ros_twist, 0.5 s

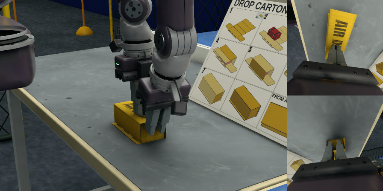R 379 -139 42, 2 42 -91, -100 5 0, 14. L 381 -72 60, 0 -4 -100, 100 -6 0, 5. Base. Camera -74 -965 416, 44 84 -31, 88 -47 -3

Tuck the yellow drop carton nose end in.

right_twist: {linear: {x: 0.000, y: -0.015, z: 0.002}, angular: {x: 0.00, y: 0.00, z: 0.00}}
right_gripper: {position: 0.014}
left_twist: {linear: {x: 0.001, y: 0.005, z: 0.021}, angular: {x: 0.00, y: 0.00, z: 0.00}}
left_gripper: {position: 0.007}
cmd_vel: {linear: {x: 0.000, y: 0.000}, angular: {z: 0.000}}
